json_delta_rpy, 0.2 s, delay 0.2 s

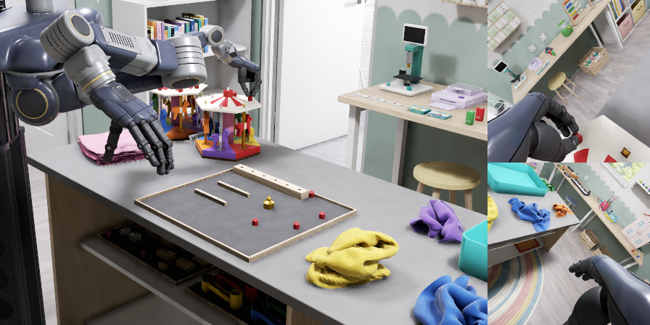R 297 -469 386, 1 0 -100, 94 -34 2, 96, tips 15 -12 123, 21 106 124, 4 106 125, -13 107 122, -28 104 102. L 476 689 202, 8 4 -100, -90 -43 -9, 3, tips 15 -39 124, 24 -56 125, 6 -58 125, -10 -40 66, -22 -39 59. Base. Camera 502 -1612 816, -2 94 -35, 100 3 2

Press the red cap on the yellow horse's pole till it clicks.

{"right": {"position": {"x": -0.8, "y": -2.2, "z": -0.7}, "rotation": {"roll": 0.1, "pitch": -0.1, "yaw": 0.0}}, "left": {"position": {"x": -2.0, "y": -2.1, "z": -16.0}, "rotation": {"roll": 0.1, "pitch": -0.1, "yaw": 0.0}, "grip": 0.00, "thumb": {"thumb_x": 1.6, "thumb_y": -3.7, "thumb_z": -2.0}, "index": {"index_x": -1.3, "index_y": 1.4, "index_z": -1.2}, "middle": {"middle_x": 0.0, "middle_y": 1.8, "middle_z": -1.2}, "ring": {"ring_x": 0.0, "ring_y": 0.0, "ring_z": -1.6}, "little": {"little_x": -0.4, "little_y": -0.1, "little_z": -0.9}}}
